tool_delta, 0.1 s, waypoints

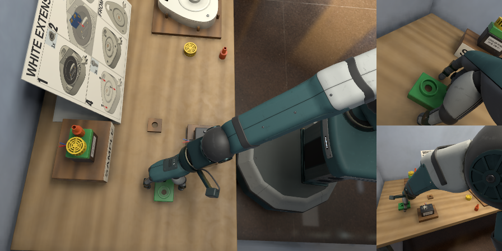R -10 752 73, -1 96 -28, -100 0 3, 49, tips 15 3 124, 15 90 125, 6 44 74. Camera 769, 7 95 31, 100 -7 0

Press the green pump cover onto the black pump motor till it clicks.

R500500500500500500497t500504500i500497500m500500500
